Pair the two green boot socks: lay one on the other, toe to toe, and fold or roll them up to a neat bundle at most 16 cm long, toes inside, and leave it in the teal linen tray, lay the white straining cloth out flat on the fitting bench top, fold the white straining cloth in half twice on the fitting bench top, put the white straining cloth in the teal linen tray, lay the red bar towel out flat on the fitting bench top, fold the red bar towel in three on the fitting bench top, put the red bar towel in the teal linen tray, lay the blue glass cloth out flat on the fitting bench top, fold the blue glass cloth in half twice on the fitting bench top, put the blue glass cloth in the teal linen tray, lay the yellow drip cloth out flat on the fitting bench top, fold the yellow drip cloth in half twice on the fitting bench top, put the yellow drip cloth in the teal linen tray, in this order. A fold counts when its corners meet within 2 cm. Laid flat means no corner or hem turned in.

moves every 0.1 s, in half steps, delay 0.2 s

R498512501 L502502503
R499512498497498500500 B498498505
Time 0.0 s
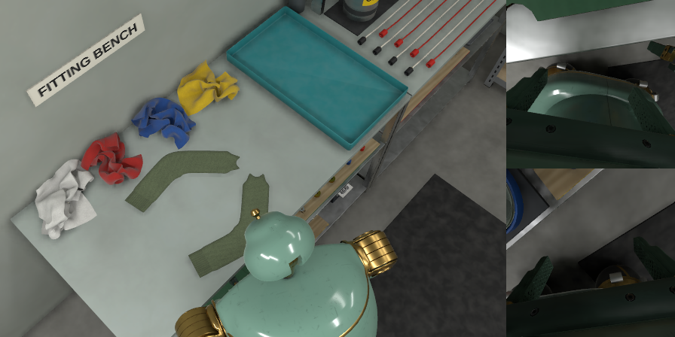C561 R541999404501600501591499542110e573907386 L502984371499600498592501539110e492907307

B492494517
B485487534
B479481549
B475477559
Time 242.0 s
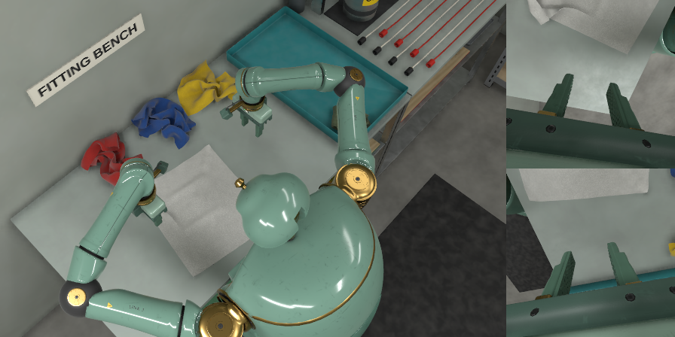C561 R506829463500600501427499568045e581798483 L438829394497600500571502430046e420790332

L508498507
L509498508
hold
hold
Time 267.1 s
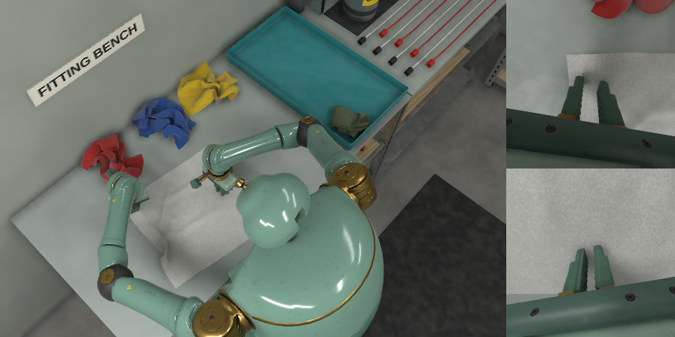C561 R481894445501600501427500568010e556842471 L409891430491598517590501543020e428827350

hold
R504506502
hold
R504508502
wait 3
R504506502 L505502496
hold
hold
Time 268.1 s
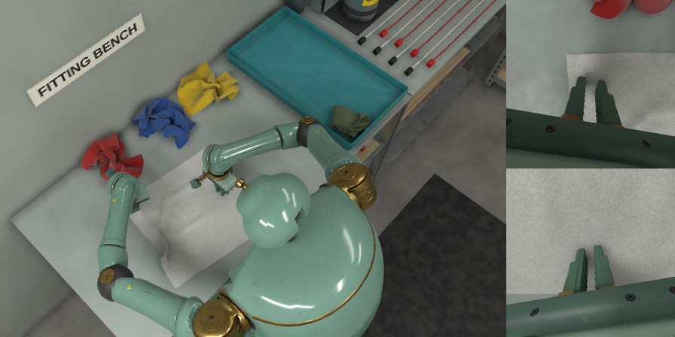C561 R481894445500600501427500568010e556842471 L410891430491598517590501543015e428827350

R504508502
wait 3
R504506502 L506502501
L506504501
R504508502
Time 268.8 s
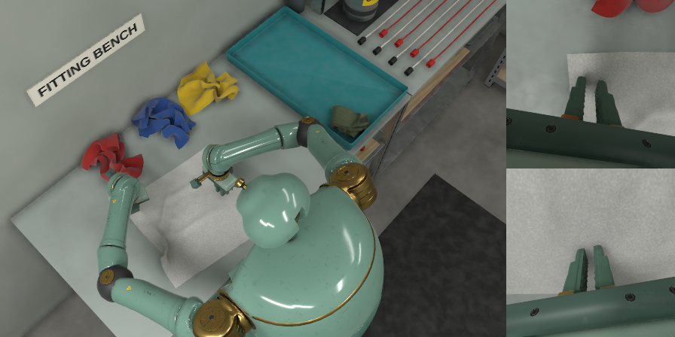C561 R481894445501600501427500568010e556842471 L409891430491598517590501543015e427827350

L504502499
L504502499
R504506502 L506504501
L506504501
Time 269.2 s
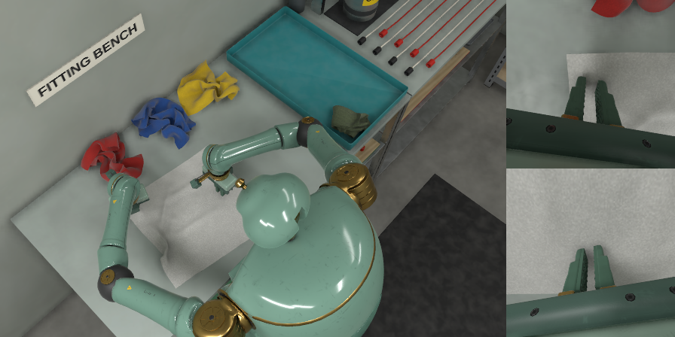C561 R481894445500600501427500568010e556842471 L409892430491598517590501543015e428827350

R504508502
hold
hold
R504506502 L503500500
L500502503
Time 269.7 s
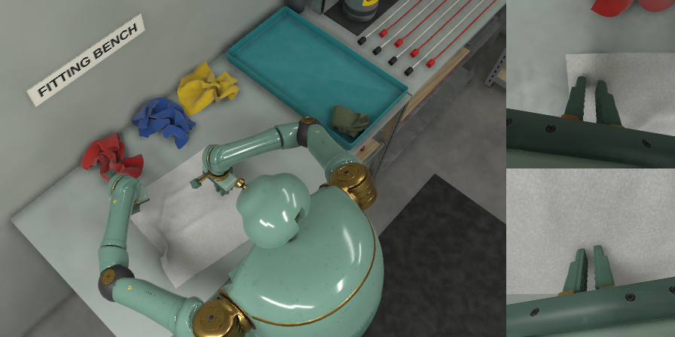C561 R481894445500600501427500568010e556842471 L409893430491598517591501543015e428828350

R504508502 L496502505
L496502508
L492502509498498501500
L490502510
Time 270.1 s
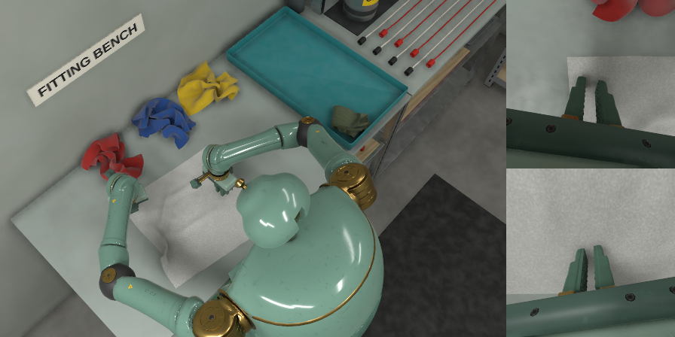C561 R481894445500600501427500568010e556842471 L408893431491598517591501543015e428828351

R504506502 L490502510
L490502507
R504508502 L494500505
L498500504
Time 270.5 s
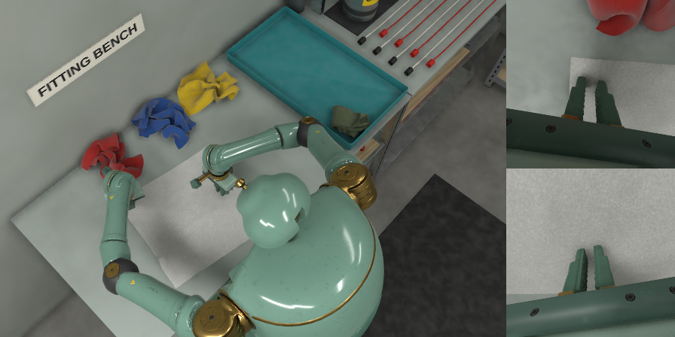C561 R481894445500600501427500568010e556842471 L405893433490598516590502543015e430828355

L500500503
hold
hold
hold
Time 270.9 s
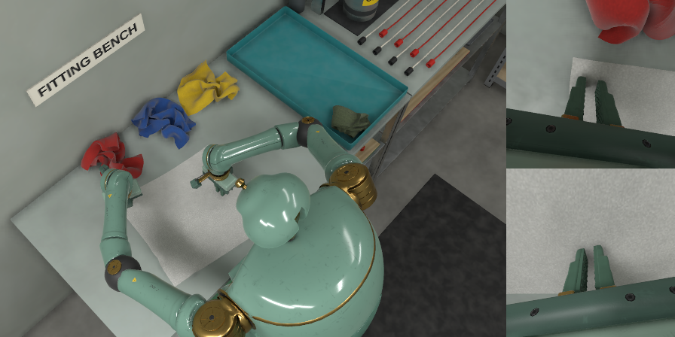C561 R481894445500600501427500568010e556842471 L403893435490598516590502543015e431827357

hold
R503490500 L506486498
R503472500 L508470497501500502500
R503454500 L509450496501502502500
R504446502498500501504 L510440493497506500506
R508442504 L513436490494516499500
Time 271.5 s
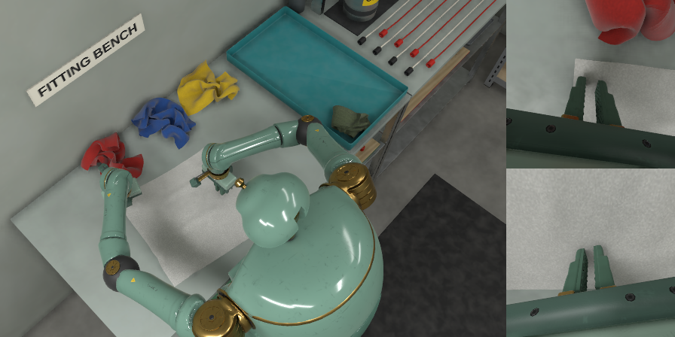C561 R480891445501600501427500568010e556840472 L403890434490598517590502543015e430826356

R511444504500502500504 L515438484490526497511
R516446511e448460497 L518444471489532498500
R520448517500502500504 L521448464489534498505
R524452519 L520452460488532497500
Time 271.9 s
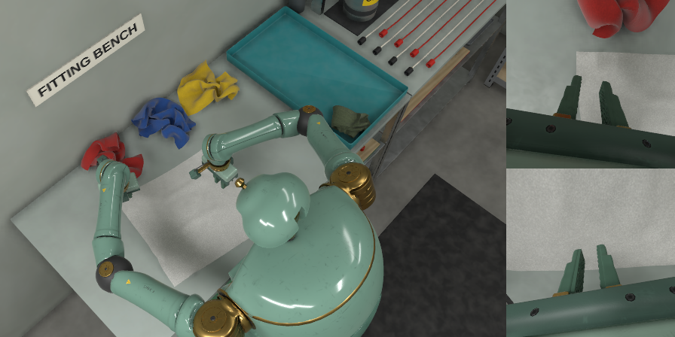C561 R481878445500600501427499568018e556831475 L405877432492599514594503533026e428820354

R528454521497502500504 L520450457488532497505
R530458520497502500500 L522450453486534498500
R530458520500502500504 L524450452486534498505
R530456520500502500500 L526450455488534497500
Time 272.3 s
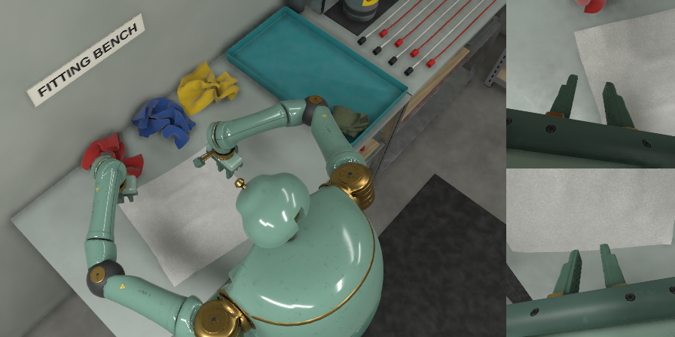C561 R486866449500600501428499569026e560824479 L408867424496600508600504509036e424815349

R528454521499502498503 L526450458489534498500
R528456517499502498500 L526450461492534499500
R527458512498502501504 L526452465496534498500
R527458512498504501500 L528452467499534498500
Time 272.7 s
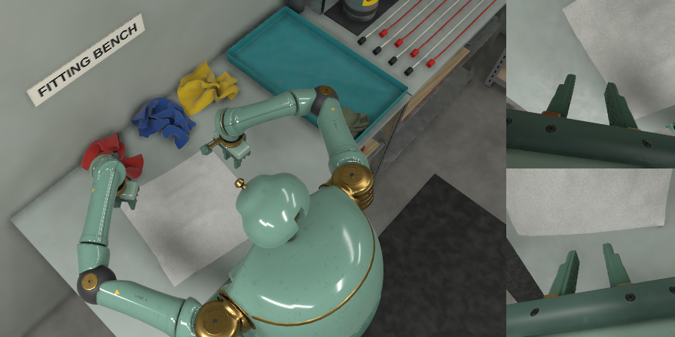C561 R491856452500600501429499570033e566816482 L412856414497600501599503483041e421808343

R526456515499504498503 L532452469500534500504
R526454515 L533450468500536500500
R525456514498502501503e452460493 L534452465499536498500
R524460512498502501500 L532452466497536500500
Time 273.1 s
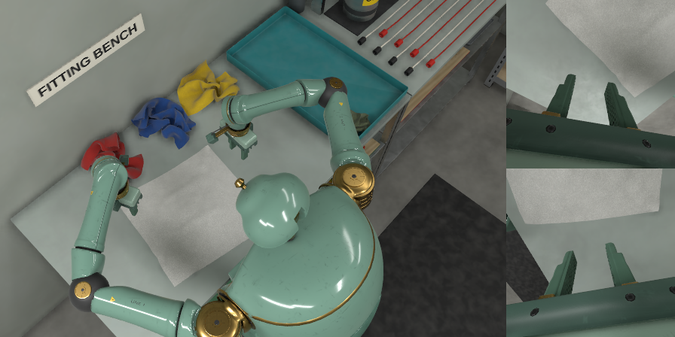C561 R496846455500600501431499572040e571808483 L417846406498600501591502459045e419803337

R523462508499502498503 L533454468497534500503
R523462508499502498500 L533456470499532498500
R522466509 L530460473499530498500
R518474507498502501500 L523468480500522500500
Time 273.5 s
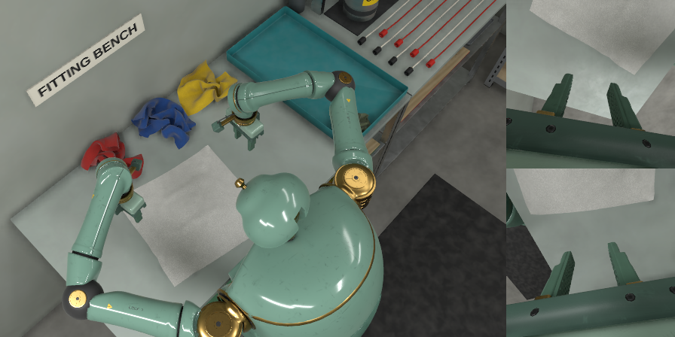C561 R501836457500600501432499573046e575802483 L422836398497600500578502437048e419797331

R512484506 L517478490500516500500
R508494504 L510488497
R505500504500500500504
hold
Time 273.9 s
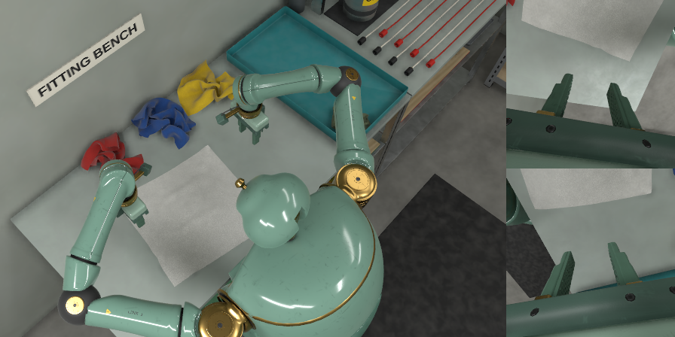C561 R504829458500600501433499574046e579797483 L426829393498600501566502425048e419793328

L507500502
hold
hold
hold
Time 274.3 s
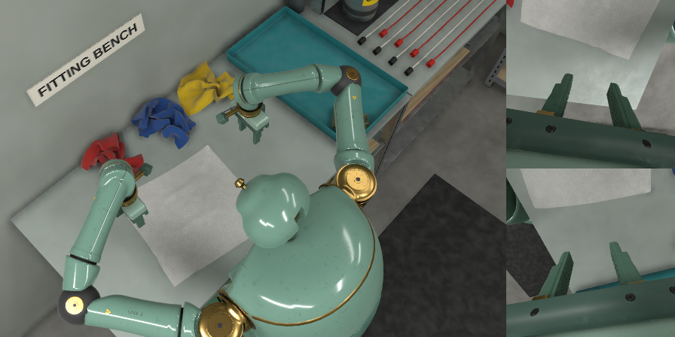C561 R504829458500600501433499574050e579797483 L427829393498600501565502424048e419792328

R504504502498500501503
hold
R504504502498500501496 L508496507
hold
hold
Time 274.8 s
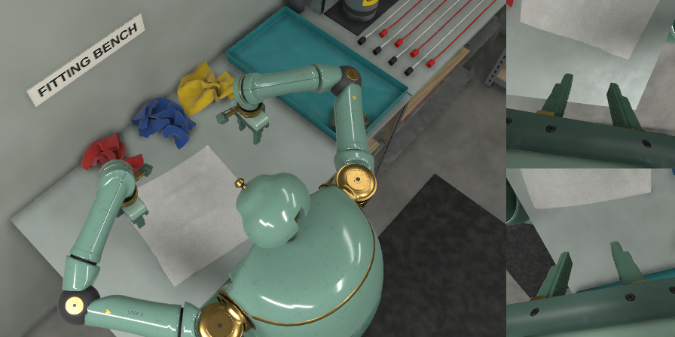C561 R504829458500600501433499574051e579797483 L427829393498600501565502424048e419792328

R504502502
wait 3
R504504502 L505500504
hold
Re430486493 Le495526474
R504504502e428484491 L506500505e497522472
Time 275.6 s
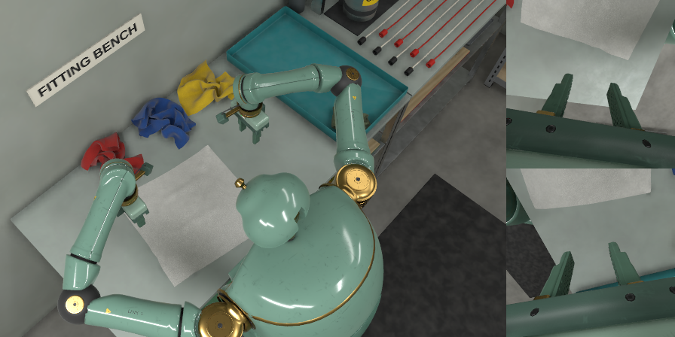C561 R504829458500600501433499574048e579797483 L427829393498600501565502424048e419792328

Re430482490 Le497522472
R505508504e433480491 Le498522471
Re433478488 Le500520470
Re433478488 Le503518470
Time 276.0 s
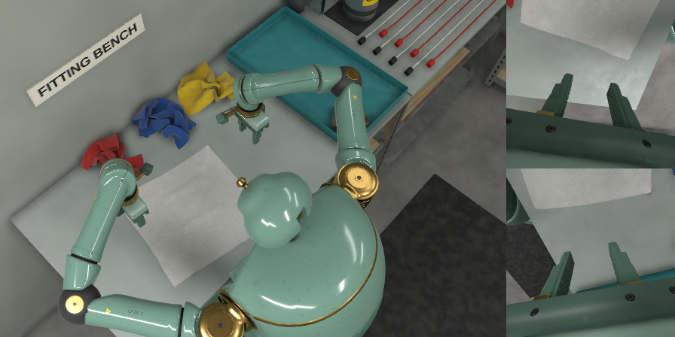C561 R504829458500600501433499574048e579796482 L427829394498600501565502424048e419791328

Re432478486 Le503516470
Re434478485 Le504516469
Re434476485 Le506514471
Re434476485 Le507512470
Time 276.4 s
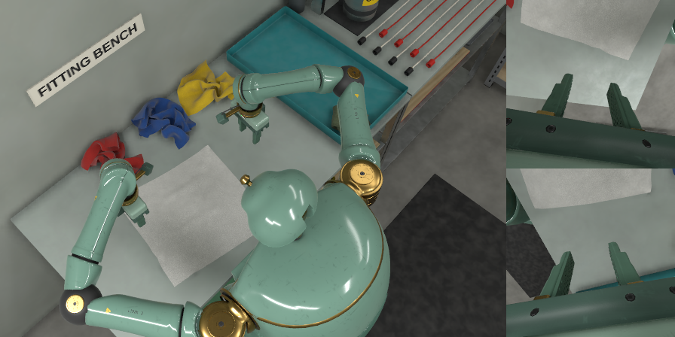C561 R504829458500600501433499574048e580794481 L427829394498600501565502424048e421789327

Re434476485 Le507510470
Re432476483 Le507510470
Re432478483 Le508510471
Re432478483 Le508508471
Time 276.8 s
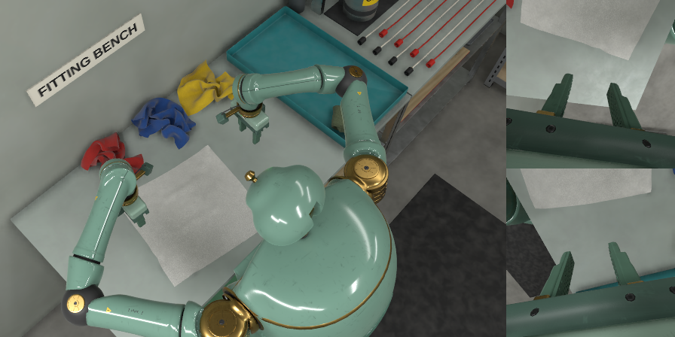C561 R504829458500600501433499574048e582792478 L427829394498600501565502424048e423787326

Re432478483 Le510506473
Re432478483 Le510504473
Re432478483 Le511504474
R506504501e432480483 L507496502e511504474
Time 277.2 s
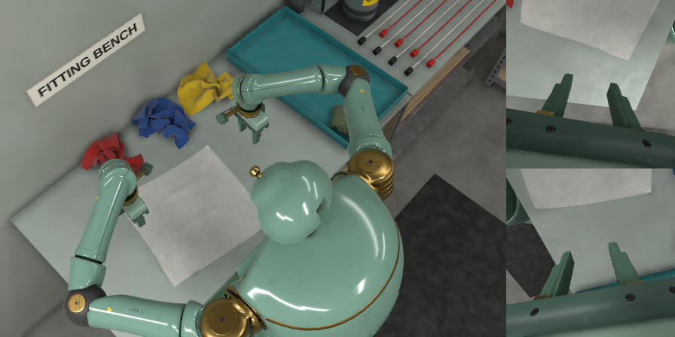C561 R504829458500600501433499574048e583789476 L427829394498600501565502424048e425785325

Re434482482 Le511502474
R504504502e431482485 Le509502476
R504502502e430484487 L505498504e506504478
Re429488489 Le503508478
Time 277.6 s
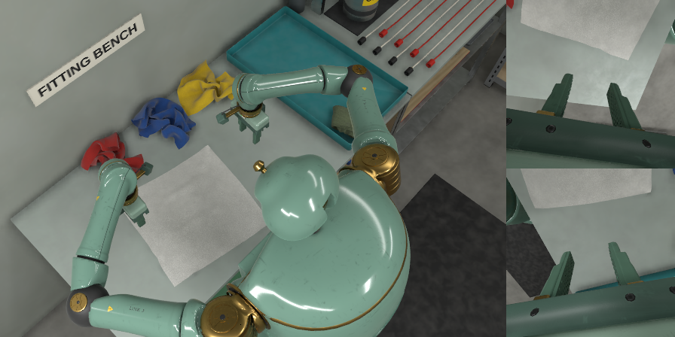C561 R504829458500600501433500574048e584785474 L427829394498600501565502424048e428782325

hold
hold
hold
hold
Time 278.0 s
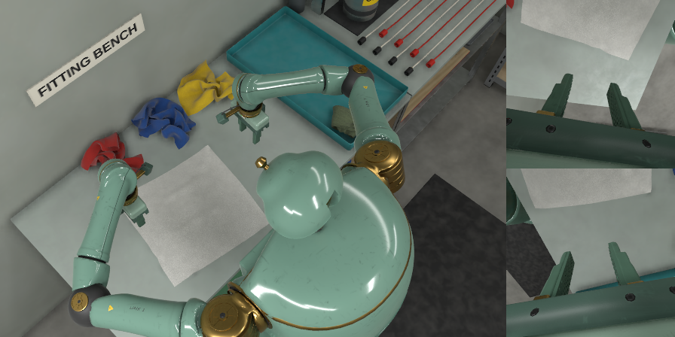C561 R504829458500600501433499574048e584784472 L427829394498600501565502424048e429781324

hold
R501518502 L506510505500502500500
R497534500 L506526508
R492552496499502498500 L505546514
R490564493500504500500 L503560520500502500500
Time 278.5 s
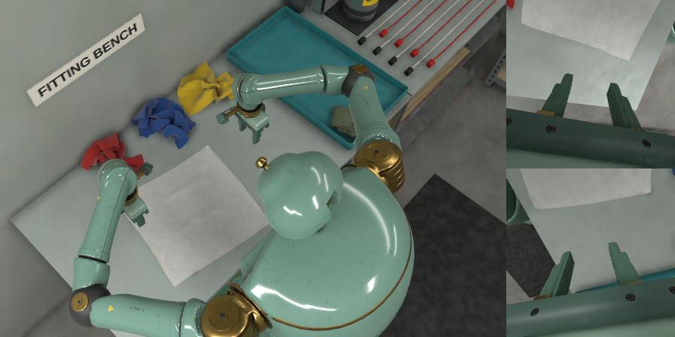C561 R504830458500600501433499574048e584784472 L427829394498600501564502424048e429781324

R487576492498504501500 L503570520500504500500
R486584491498504501500 L505574516500504500500
R484588492 L502582513498504501500
R481586492501504502500 L501586512
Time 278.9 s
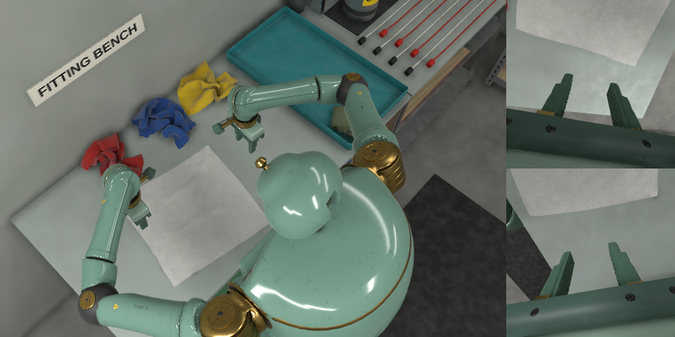C561 R500842457501600501434500575048e581791470 L426842397498600501563501422048e432789327

R480588490 L502586513501504502500
R480588490500504503500 L502584513501504502500
R480588490 L505582514500504500500
R480586490501504502500 L507580512
